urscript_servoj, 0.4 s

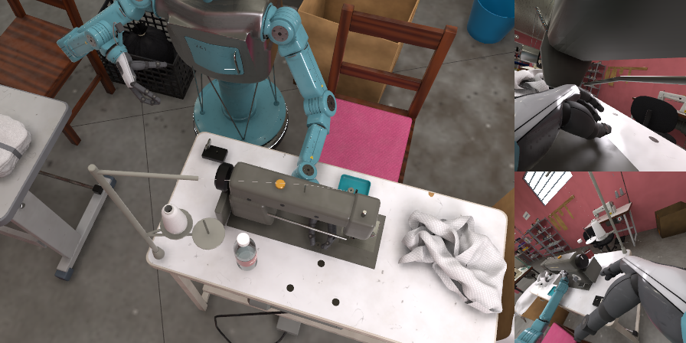R joints 70 47 -26 137 85 -69 97, 437 -61 1027, -24 89 -40, 96 16 -22, 96, tips 15 -12 123, 21 106 124, 4 106 125. L joints 35 34 -6 81 -36 -37 129, 709 519 793, 92 2 -38, -13 -93 -35, 23, tips 15 -36 125, 21 -81 126, 4 -67 126. Torso joints 140. Camera 1163 513 2204, -40 -15 -90, -30 95 -3
servoj([1.2272, 0.8267, -0.4465, 2.3856, 1.4828, -1.2071, 1.6960]) # right
rq_move(0) # right
set_thumb([0.015, -0.012, 0.123]) # right
set_index([0.021, 0.106, 0.124]) # right
set_middle([0.004, 0.106, 0.125]) # right
servoj([0.6184, 0.5971, -0.1043, 1.4164, -0.6304, -0.6512, 2.2582]) # left
rq_move(195) # left
set_thumb([0.015, -0.036, 0.125]) # left
set_index([0.021, -0.081, 0.126]) # left
set_middle([0.004, -0.067, 0.126]) # left
set_torso([0.140])

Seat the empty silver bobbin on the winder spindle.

servoj([0.3779, 0.6796, -0.0068, 1.6935, -0.5674, -0.7025, 2.3044]) # left
rq_move(234) # left
set_thumb([0.014, -0.039, 0.125]) # left
set_index([0.021, -0.082, 0.126]) # left
set_middle([0.005, -0.063, 0.125]) # left
